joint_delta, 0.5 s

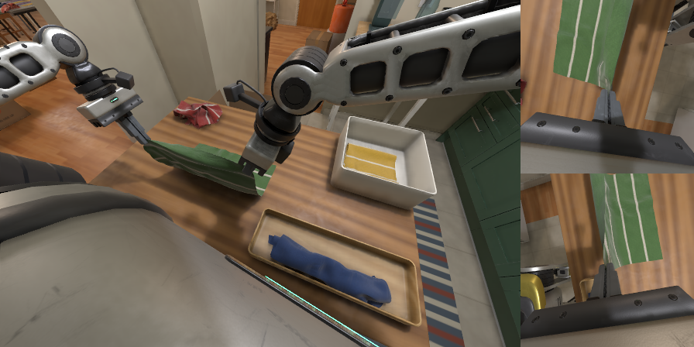R joints 112 -5 -107 99 113 -47 -3, 294 166 1040, -9 36 -93, 99 15 -4, 2. L joints 114 110 -110 106 101 -96 -85, 260 480 1012, 0 -31 -95, -99 -11 3, 2. Torso joints 476. Base. Head 29 54. Camera 104 35 1339, 51 28 -81, 48 -88 0

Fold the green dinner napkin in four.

R482491487533485526529499 L493537476526480495487498 B500500500
